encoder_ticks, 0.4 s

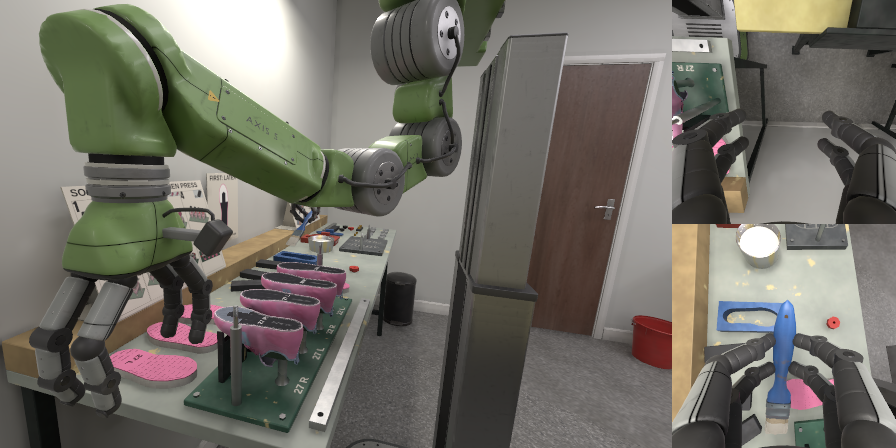R joints 5 -25 74 58 22 -138 -140, 445 -346 1024, -8 -48 -88, -100 4 7, 17, tips 19 -16 146, 18 17 146, -18 12 146, -18 -18 146. L joints 58 -18 75 56 62 -150 -86, 299 540 1034, 0 0 -100, 0 100 0, 84, tips 18 50 146, 18 -50 146, -18 -51 146, -18 50 146. Torso joints 833. Base. Camera 67 752 1219, 23 -95 -18, -97 -25 5
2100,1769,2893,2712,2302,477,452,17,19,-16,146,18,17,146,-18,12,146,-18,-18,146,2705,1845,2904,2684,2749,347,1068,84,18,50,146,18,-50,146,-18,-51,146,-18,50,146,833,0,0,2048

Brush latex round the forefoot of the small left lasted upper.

2300,1906,2785,2670,2219,603,271,2,19,12,131,19,-22,123,-17,-26,121,-19,17,127,2703,1847,2903,2683,2747,347,1069,84,18,50,146,18,-51,146,-18,-50,146,-18,51,146,833,0,0,2048
